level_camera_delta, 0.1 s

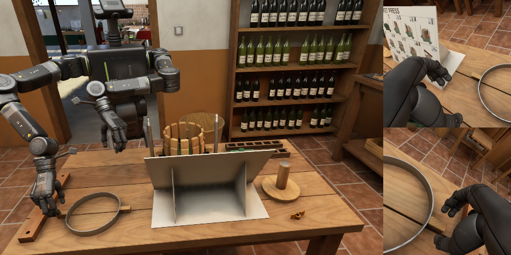R -488 614 603, 13 99 2, 9 1 -100, 39, tips 15 20 124, 23 74 126, 6 74 125, -10 41 66, -22 40 59. L -313 453 745, -12 97 -21, -86 0 51, 58, tips 15 -10 124, 24 -83 125, 6 -83 126, -10 -40 66, -21 -39 60. Base. Camera 664, -1 45 89, 100 2 0

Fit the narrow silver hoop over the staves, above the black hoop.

R501500499500500500501t500500500m500499500r500500500l500500500 L504552499500500500499t500500500i500500500m500500500r500500500l500500500 B500500500
